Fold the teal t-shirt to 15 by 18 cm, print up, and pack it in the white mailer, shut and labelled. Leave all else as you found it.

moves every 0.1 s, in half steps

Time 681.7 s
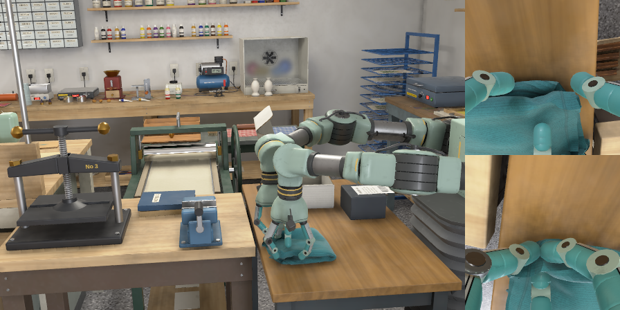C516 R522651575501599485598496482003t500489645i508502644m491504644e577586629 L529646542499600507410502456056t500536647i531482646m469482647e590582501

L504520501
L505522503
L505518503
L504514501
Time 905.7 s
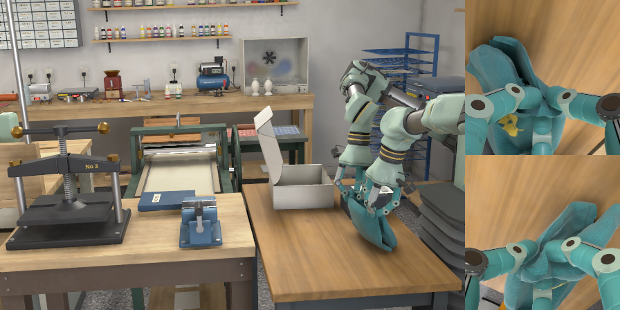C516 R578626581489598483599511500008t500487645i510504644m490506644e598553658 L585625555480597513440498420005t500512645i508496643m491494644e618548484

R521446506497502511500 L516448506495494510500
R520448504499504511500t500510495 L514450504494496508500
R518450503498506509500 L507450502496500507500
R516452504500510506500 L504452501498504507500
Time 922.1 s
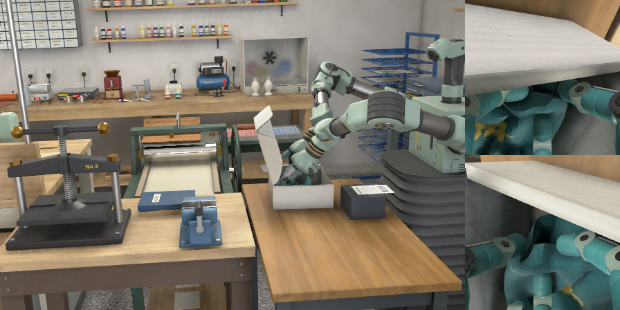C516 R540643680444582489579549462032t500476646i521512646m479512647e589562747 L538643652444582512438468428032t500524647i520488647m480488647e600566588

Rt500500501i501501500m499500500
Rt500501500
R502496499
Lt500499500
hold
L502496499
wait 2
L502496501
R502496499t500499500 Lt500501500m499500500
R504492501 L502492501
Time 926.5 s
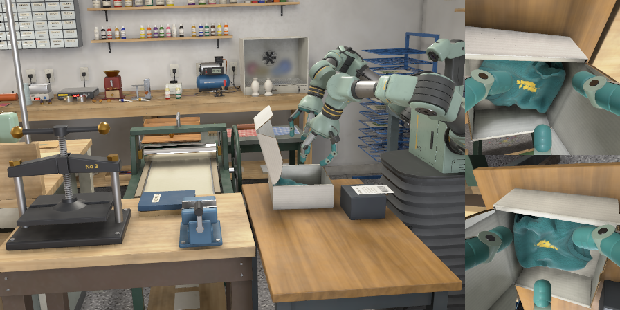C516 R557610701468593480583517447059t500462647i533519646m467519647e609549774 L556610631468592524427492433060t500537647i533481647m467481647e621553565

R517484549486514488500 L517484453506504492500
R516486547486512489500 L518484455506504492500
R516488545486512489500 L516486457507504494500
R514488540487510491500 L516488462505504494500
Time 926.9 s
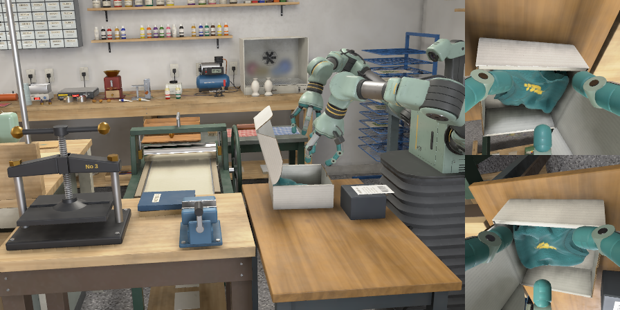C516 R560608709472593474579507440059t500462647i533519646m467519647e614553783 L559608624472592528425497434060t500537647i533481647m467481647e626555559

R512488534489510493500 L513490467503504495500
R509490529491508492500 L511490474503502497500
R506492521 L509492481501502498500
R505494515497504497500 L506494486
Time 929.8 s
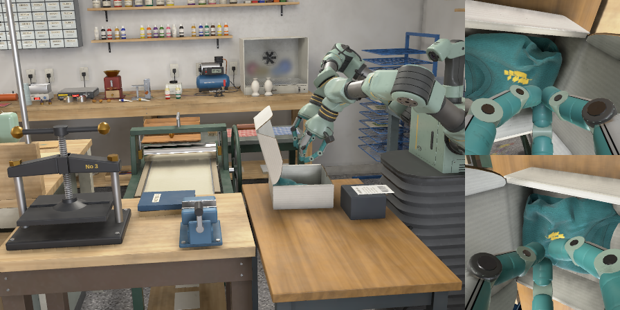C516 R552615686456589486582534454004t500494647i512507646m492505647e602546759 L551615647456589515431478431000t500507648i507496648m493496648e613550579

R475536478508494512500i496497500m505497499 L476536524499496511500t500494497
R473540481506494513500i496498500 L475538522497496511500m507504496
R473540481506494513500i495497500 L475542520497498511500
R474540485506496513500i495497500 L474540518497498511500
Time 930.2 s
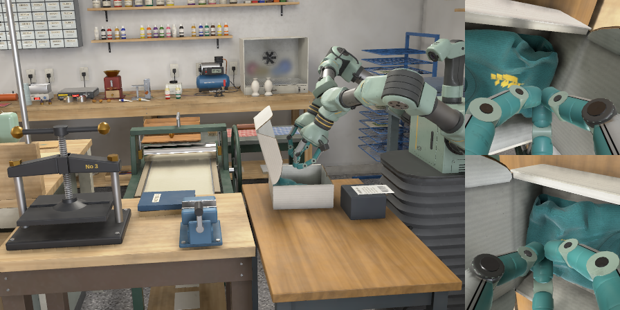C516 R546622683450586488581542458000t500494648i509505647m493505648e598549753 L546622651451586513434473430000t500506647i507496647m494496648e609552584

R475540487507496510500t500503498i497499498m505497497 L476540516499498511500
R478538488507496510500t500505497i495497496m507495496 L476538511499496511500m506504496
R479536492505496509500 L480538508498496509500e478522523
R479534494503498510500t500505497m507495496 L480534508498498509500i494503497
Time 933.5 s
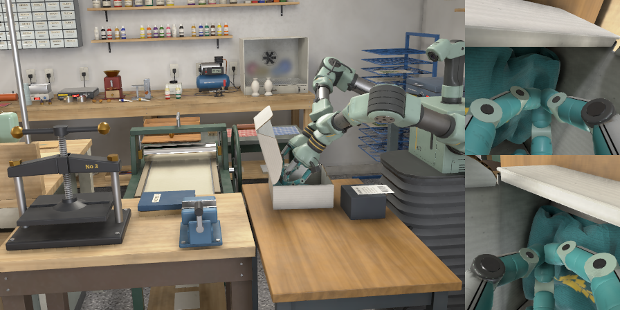C516 R538637680441580490577552463000t500496646i506504646m495505647e591557746 L538638654441580511439465429000t500504646i505496646m495496647e601562590

R511472501 L510470499499500498500e509480502
R507478502 L508480500499500498500t500478485i473516477m528517476
Rt500519487i477486482m525484479 L504488501t500484490i480512485m521513484
Rt500513492i485491489m518488487 Lt500490494i488507492m513508491
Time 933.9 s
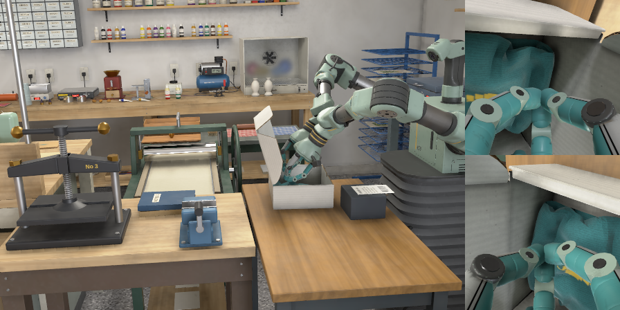C516 R539634680442581490577551462000t500496646i506504646m495505647e592555747 L539634654442581511439466429000t500505646i506496646m495496647e603559589

R502498499502500499500t500506496i493496495m510493494 Lt500497498i496502498m505503497
Rt500502498i498499498m504497497 Lt500498498i497501498m504502497
Rt500502498
R504496501i497499499 L504496499
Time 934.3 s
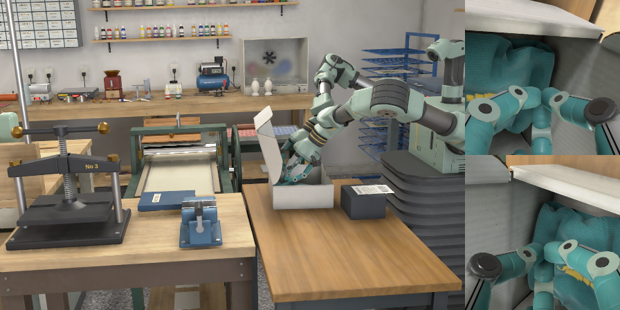C516 R539634680442581490578551463000t500494646i508505646m494505647e592555747 L539634654442581511439466429000t500506646i507495647m494495647e603558589

R507492502t500499499i500500499m501499498 L506492498t500501499i499500499m501500499
R509488503499500498500t500491500i505504501m494503500 L510488497499500498500t500509500i506496500m494496500
R516480506499500496500t500487500i508506501m490506500 L515480493499500496500t500513500i509494500m490494500
R521472508500500494500i508505501m490505500 L520470490500500494500i509495500
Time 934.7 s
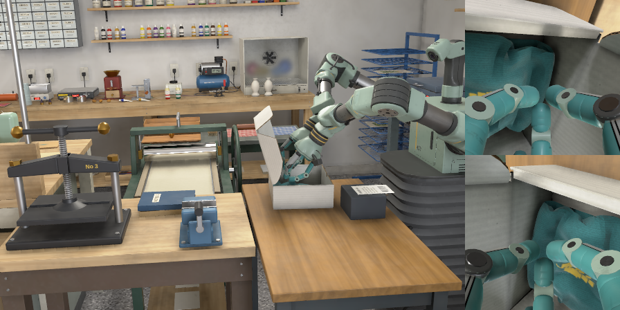C516 R541632681443581490578550463011t500486646i512508646m490508647e593554747 L541632653443582510438466429012t500514646i511492646m489492646e603557589

R526462511500500494500i505502500m494503500 L526462488500500492500m494497500
R529456514500500492500 L531456484499500490500t500501500i502499500
R532454515499500490500m499500500 L532454482499500490500m499501500
R532452517500498487500t500501500 L532452480498500488500i500501500m500501500
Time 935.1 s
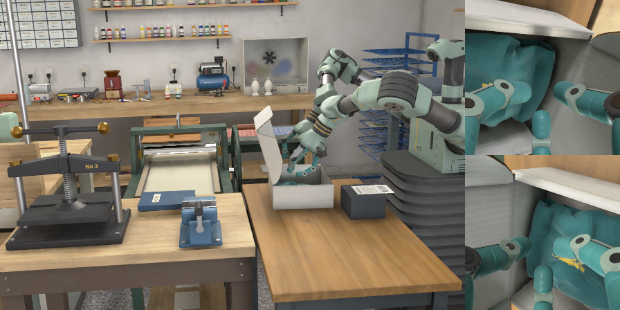C516 R545626683447584490580547463022t500481646i516510646m484510647e597550751 L545626651448584510437469429023t500519646i516489646m483489647e607553586

R530452518500498485500i500499500m500499500 L530452481500502487500
R527454519500498485500 L525454478500502485500t500499500
R521458521500500485500i499499500m501499500 L518458478500500485500i499501500m501501500
R515464523500500485500t500495500i504502500m496502500 L514464477498500486500t500505500i505498500m496498500
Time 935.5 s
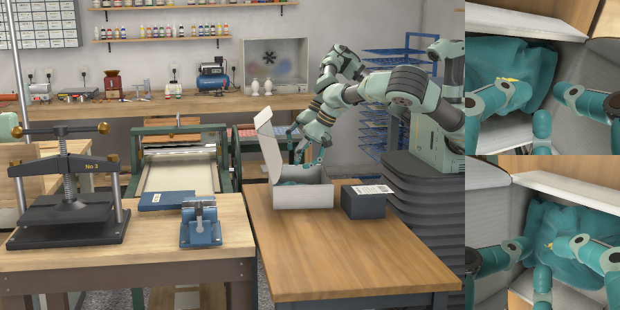C516 R550618686454588490584540463021t500482646i516509646m484510647e601546756 L550618647455588511434475429022t500519646i516490646m484490646e612549582

R509470524496502487500t500486500i511507500m488506500e515494521 L508470477503500489500t500514500i512493500m488493500
R504474528491506490500t500487500i512507500m488507500 L503474474508500491500
R502476533484510490500 L498476467513500494500
R501478537483512491500 L499478461515500493500
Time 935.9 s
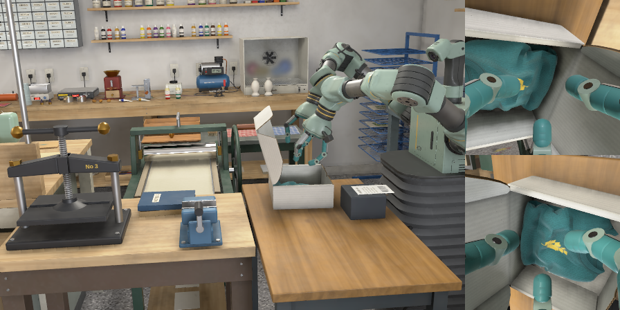C516 R551614691460591487586532460047t500468646i527516646m473516647e604546761 L550614643460590514433481429047t500532646i527484646m473484647e614549578

R498478542480514489500 L497478457517500493500e516518456
R499478544478514488500 L497478457517500493500i501500500
R498478549475516487500 L494478454517500493500
R498480549473518487500 L494480452519500492500
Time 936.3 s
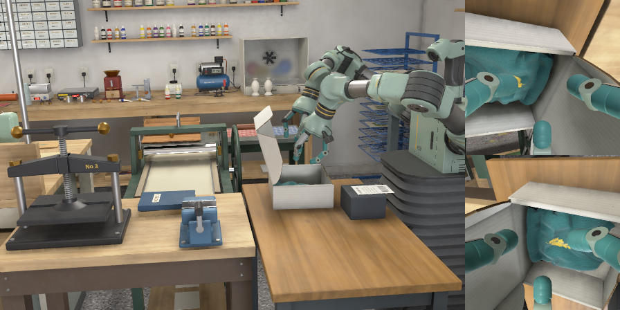C516 R550610698465591478584520449050t500467646i529517647m471517647e607550771 L550610636463590523432491427049t500532646i528484646m472483647e618552570

R496482549473518485500 L494482452519500492500
R496484547473518485500 L494482452520500492500
R495484545473518485500 L494484454520500492500
R494486543471518486500 L495486456520500490500
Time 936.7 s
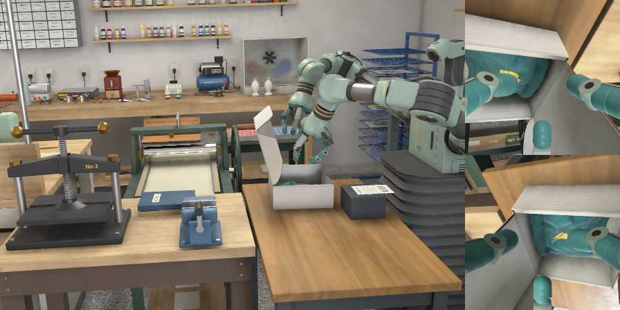C516 R549608706470590467579503438050t500467646i529517647m471517647e610556781 L548608628468589534432503427050t500532646i529484646m472483647e621558562

R495488539471518486500 L494488458520500490500
R494490535473518485500 L493490464520500492500
R492492530473516487500 L491492471522500491500
R492494523475516487500 L492494475522500491500
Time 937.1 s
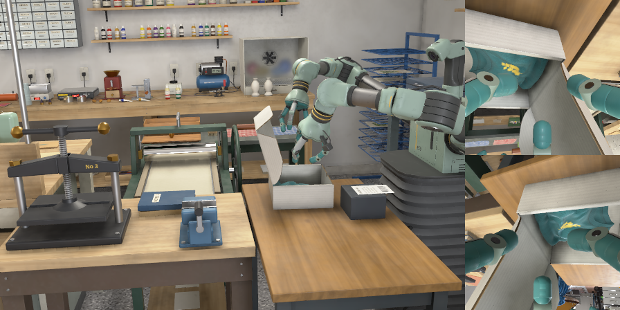C516 R548606712474585455571486431050t500467646i529517647m471517647e613562788 L547606621472585544432515428050t500532646i529484646m472483647e623563557

R489498518475512487500 L490498480522500489500
R488498514475508487500 L487500485522498489500
R483500512473506487500 L484502488523496487500
R478502511473506487500 L480502489525494486500
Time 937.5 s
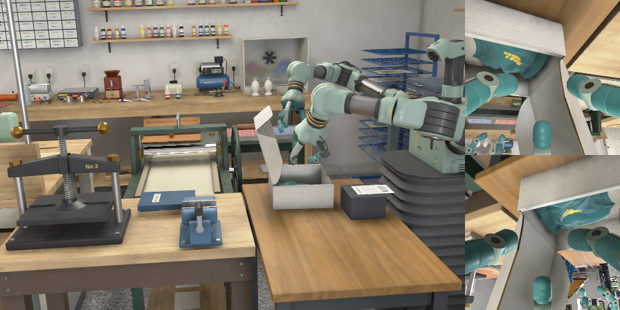C516 R545606714478580444565469430050t500467646i529517647m471517647e613568792 L545606619478580555435530430050t500532646i529484646m472483647e621568556

R474502510473506487500 L474502491527494486500
R472504511473506487500 L472504492527494486500
R469504509473504487500 L469504493527496486500
R469506509473504487500 L470506492525494486500
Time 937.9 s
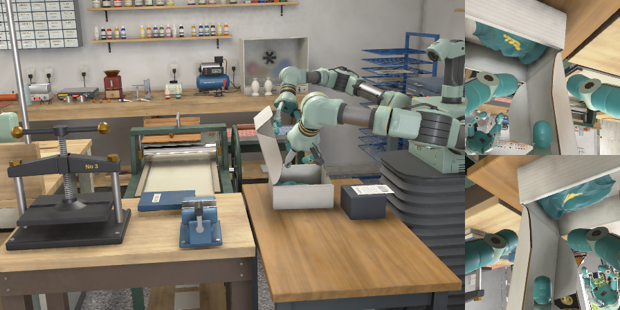C516 R540607716482572433559453434050t500467646i529517647m471517647e611573792 L540607617482572567440546434050t500532646i529484646m472483647e618573557

R471504507474504489500 L469504495525494486500
R473504506476506489500 L472504496526494488500
R476502505478506490500 L474502497524496489500
R478502503480504489500 L477502499522496489500
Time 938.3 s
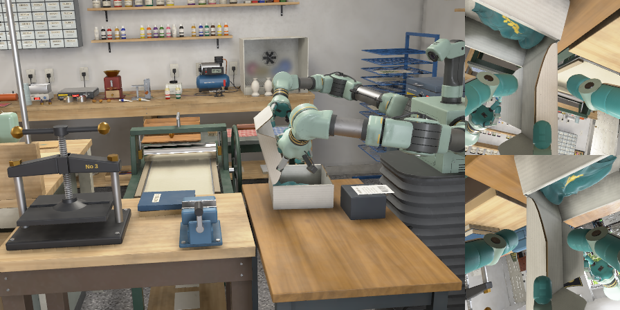C516 R535608717485563423553440441050t500467646i529517647m471517647e608579791 L534608617485562577446560441050t500532646i529484646m472483647e613579560

R480500498482502489500 L480500504517498488500
R481498491484502488500 L482500510515498487500
R483498484484502488500 L484498517515498487500
R483498478486502488500 L485498521515498487500
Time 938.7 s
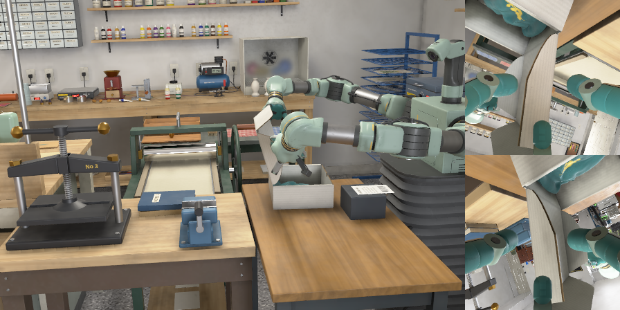C516 R531608715488555418548431446050t500467646i529517647m471517647e604582789 L531608618489555582452569447050t500532646i529484646m472483647e608582565

R486498473486502488500 L487498525513498488500
R487498472488500489500 L489500526511500488500
R491498478491500492500 L492498523508500491500
R495498483494500495500 L497498518507500494500
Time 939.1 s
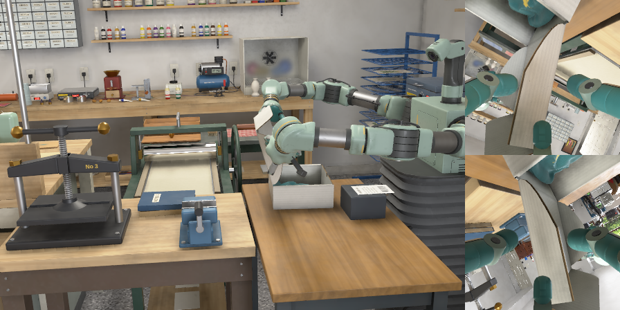C516 R528608711492550414543424452050t500467646i529517647m471517647e600584785 L528608622492550586457576452050t500532646i529484646m472483647e604584570

R499496490 L501498510
L504498505
hold
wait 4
L506498500
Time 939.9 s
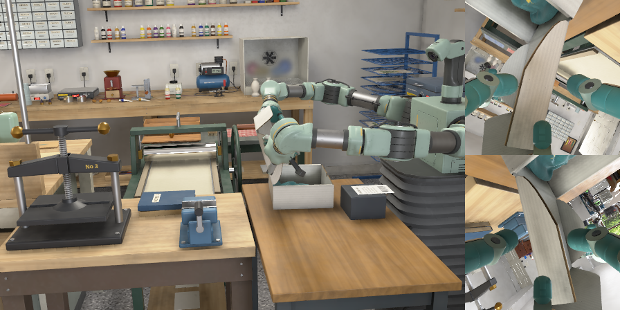C516 R528608710492549413542423452050t500467646i529517647m471517647e600584784 L527608624492549587458578453050t500532646i529484646m472483647e603585571

hold
hold
hold
R505498503t500496500i503502500m497502500 L507496496498500501500t500505500i503498500m496498500
R509498508502502499500 L510496491496498501500
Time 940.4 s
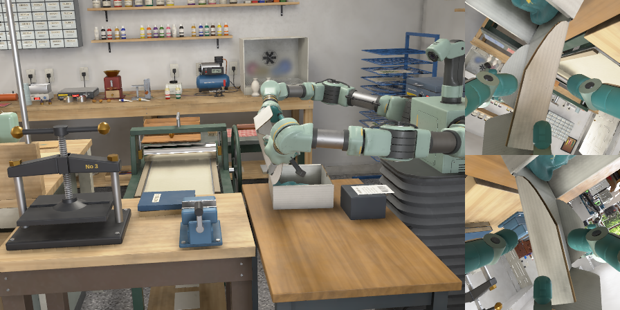C516 R528608710492549413542423452051t500466646i529517647m471517647e600584784 L527608624492549587458578453051t500534646i529483646m471483647e603585571

R513496517506502500500 L516496483492498502500i503498500
R520496523511502501500 L522498477490498503500
R525494528513502502500m499500500e517478514 L525498472486498502500
R527496527516502504500 L527496471484496503500
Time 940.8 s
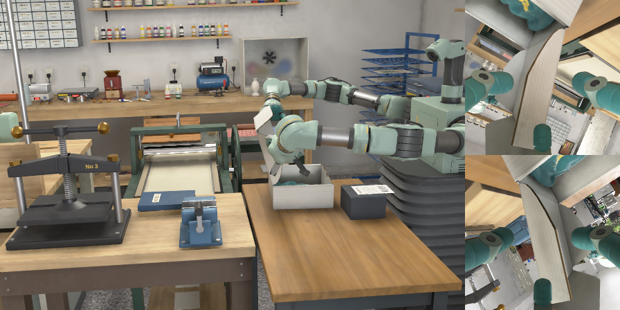C516 R530608714491553416542425448057t500464646i531518647m468519647e603582787 L530608620491553584458574448058t500537646i532482646m468481647e606583567

R526496524516504504500 L527496477482496503500
R526496515518504503500 L526496484482496503500
R527496506516504499500 L526496490484496501500
R527496500518506497500 L526498496483494499500
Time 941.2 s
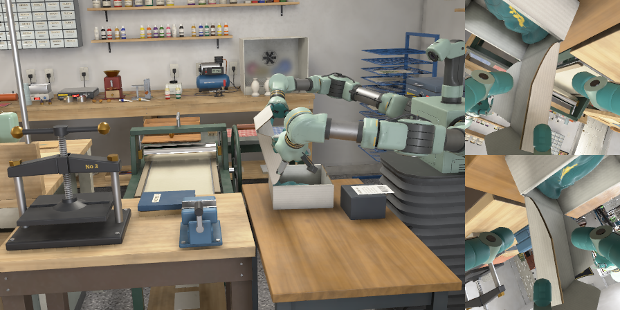C516 R534608717488561422542431440057t500464646i532518647m468518647e607578790 L534608616488562578458568440058t500537646i532481646m468481647e611579562

R530498495519508494500 L526498503482494495500
R531498491521508494500 L527498506479492494500
R534498488523508493500 L528498508477492492500
R534498488523508493500 L528498510475492493500e511460507
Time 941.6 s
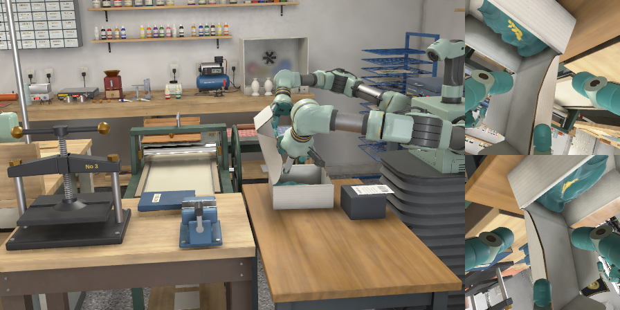C516 R539608716486570430536438431057t500464646i532518647m468518647e609573791 L538608617487571570463562430058t500537646i532481646m468481647e615574560

R535500485525510492500 L529500514475490493500
R535500483524510491500 L529500514475490493500
R537502483526510490500 L530502516475490493500
R536502481526510490500 L528502517472490492500
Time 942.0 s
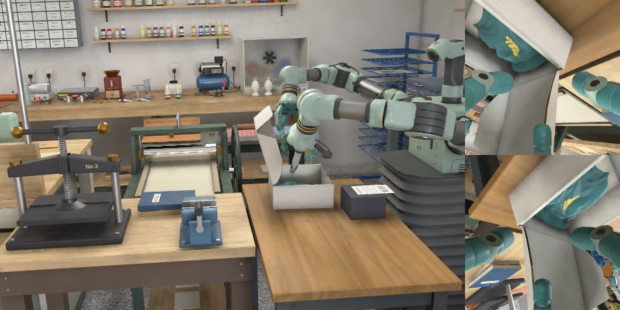C516 R545609714486580442529447420057t500464646i532518647m468518647e611567789 L542609619487581557470552420059t500537646i532481646m468481647e617567561

R533504479527510492500 L527504519472490492500
R532504480527510492500 L523504520472490492500
R528504481527510492500 L521504521475490493500
R523504480524510491500 L518504520475490493500
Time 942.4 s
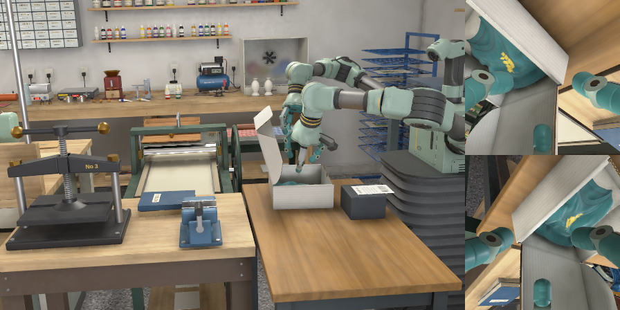C516 R550610711487589456522460411057t500464646i532518647m468518647e610560784 L546610622488589543478540411059t500537646i532481646m468481647e617561565

R518506478522510491500 L517504520477490494500
R515506479522510491500 L513506521477490492500
R510508476523508493500 L509508522479492494500
R507510475522508491500 L506512527479492492500
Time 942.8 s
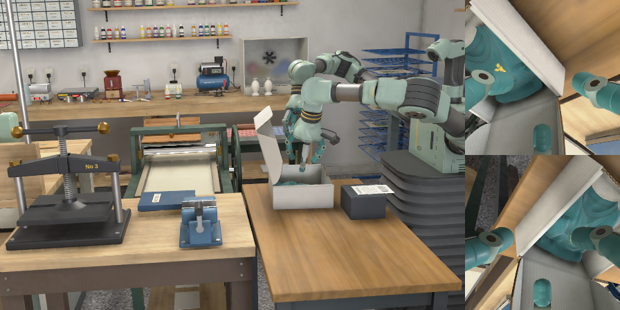C516 R552612708490595470514471405057t500464646i532518647m468518647e608554777 L548612625490595530485528405059t500537646i532481646m468481647e615555571

R506516471520510492500 L505514530479492492500
R504518465520510492500 L506518534479490492500
R505522463520510492500e469478426 L507522538479490492500
R505524461520510492500 L505524538479490492500
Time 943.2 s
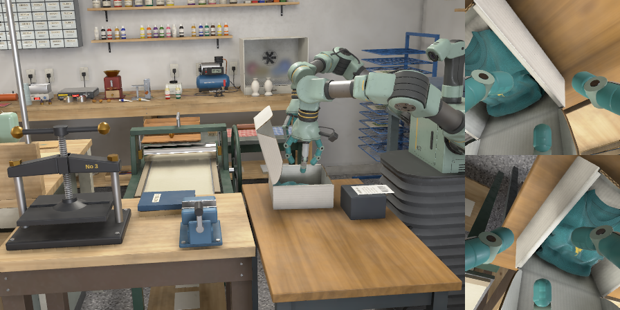C516 R553616703493598483508483402057t500464646i532518647m468518647e603550766 L549615630494598517491517402059t500537646i532481646m468481647e611552580

R505526461520510492500 L505528538479490492500
R503530461519508492500 L505530536481490493500
R502532466517508493500 L504532534484492494500
R501534470515506493500 L505532530486494496500
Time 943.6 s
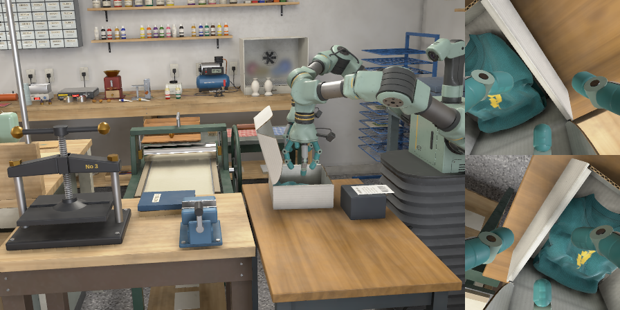C516 R553621697498600494502494400057t500464646i532518647m468518647e599548754 L549621636498600505498505400059t500537646i532481646m468481647e606552591

R501532477511504495500 L505532524489496497500
R503532482 L505532515493496498500
R503532491504502499500 L504534507
R503534497 L503534503
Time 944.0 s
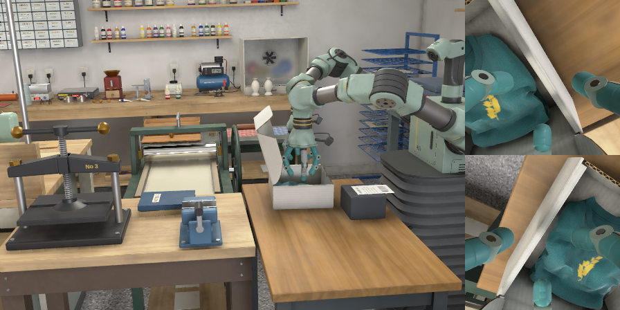C516 R553627694500600500500500400057t500464646i532518647m468518647e596550748 L549627640500600500500500400059t500537646i532481646m468481647e603553595

R502536499 L502536499
R502538501 L501536498
R502536501 L501536498
R503536503 L504536499
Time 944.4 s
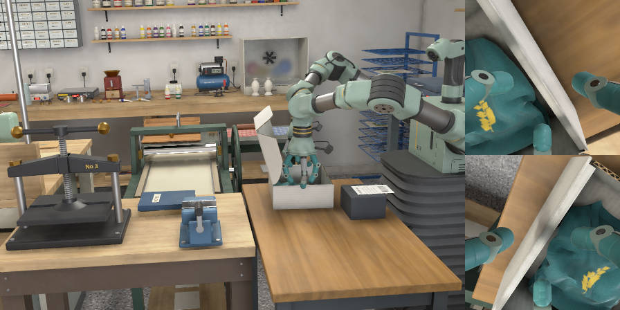C516 R553634694500600500500500400057t500464646i532518647m468518647e594553748 L549634639500600500500500400059t500537646i532481646m468481647e602557595

R503534503 L504536499
R503534503 L503534497
R503534503 L503534495
R504532505 L503532495
